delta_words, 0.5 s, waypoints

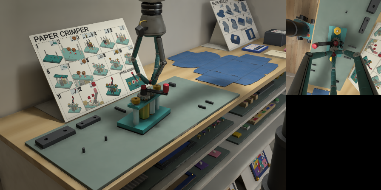R 23 344 895, 0 100 0, -58 0 81, 11, tips 0 -10 199, 10 6 199, -12 8 199. Base. Camera 485, 0 40 92, 100 1 0

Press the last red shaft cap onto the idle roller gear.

R left 3 down 11 near 5 tipnear 1 ccw 1 tipleft 1 close 11t500504499i491496497m510495497 B500500500
